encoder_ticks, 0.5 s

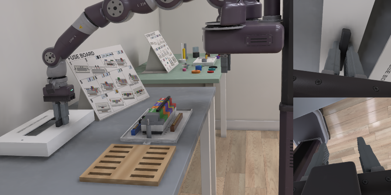R joints 62 27 44 109 -43 0 -19, 186 -425 132, 0 0 -100, 0 -100 0, 58. L joints 12 90 -1 40 0 52 -93, 599 306 71, -1 0 -100, 99 16 -1, 14. Torso joints 845. Base. Camera -186 1347 427, 40 -89 -22, -92 -39 -6
2759,2356,2554,3286,1554,2045,1834,58,2189,3066,2041,2500,2049,2635,990,14,845,0,0,2048

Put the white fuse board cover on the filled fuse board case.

2759,2357,2554,3286,1553,2044,1834,58,2190,3024,2059,2543,2049,2614,989,0,845,0,0,2048
